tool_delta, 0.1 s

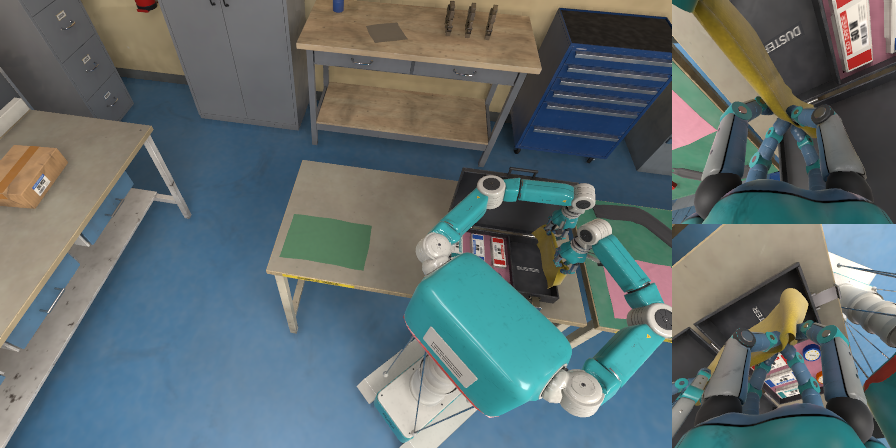R 811 1171 652, 0 100 0, -99 0 -13, 0, tips 0 -11 120, 20 0 123, 0 1 118, -20 0 123. L 833 1172 794, 0 100 0, -99 0 -14, 0, tips 0 12 123, 20 0 123, 0 2 118, -21 0 124. Base. Camera 1360, 0 82 58, 100 -1 0

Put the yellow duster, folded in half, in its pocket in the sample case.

R500500500t500521484i501500500m500474475r500500500 L500500500t500473479i500500500m500527473r500500500 B500499506
